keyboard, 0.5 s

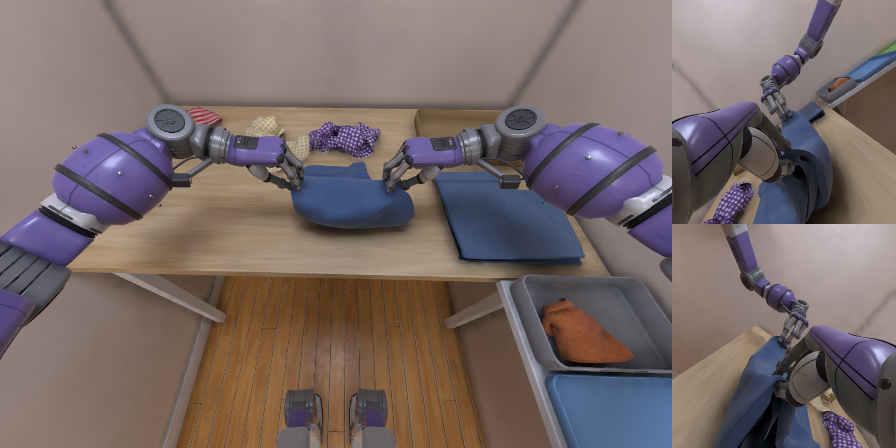R 118 377 338, -50 87 2, -87 -50 0, 1, tips 17 37 123, 25 53 125, 5 51 124, -10 43 56. L -87 376 341, 50 87 2, -87 50 0, 1, tips 14 -35 124, 23 -51 125, 4 -51 125, -10 -43 56. Base. Head 0 57. Camera 1313, 0 84 54, 100 0 0

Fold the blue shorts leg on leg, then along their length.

R> a5 f28 s43 k4 q2 x1 L> a4 f29 s43 k4 e2 x1
